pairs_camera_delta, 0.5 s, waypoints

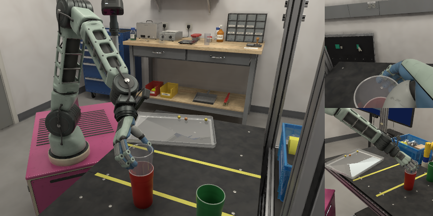R -54 126 645, 60 80 -8, -54 33 -78, 62, tips 13 2 104, 18 76 105, 3 77 105, -10 75 102, -23 73 92. Camera 528, 0 -92 -39

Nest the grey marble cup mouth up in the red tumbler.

position x=-20 y=-27 z=+1 grip=+19 thumb thumb_x=+0 thumb_y=-14 thumb_z=-1 index index_x=+0 index_y=+12 index_z=+0 middle middle_x=+0 middle_y=+13 middle_z=+0 ring ring_x=+0 ring_y=+13 ring_z=+0 little little_x=+0 little_y=+15 little_z=-6
